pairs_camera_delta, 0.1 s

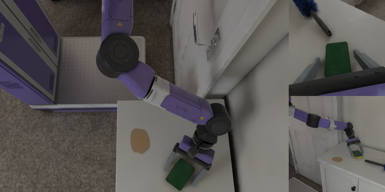R 127 273 873, -33 79 53, -87 -46 15, 97. Camera 941, 0 -30 -95

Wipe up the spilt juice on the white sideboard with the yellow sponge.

position x=-1 y=+2 z=+2 rotation rx=-0.1 ry=+0.1 rz=-0.2
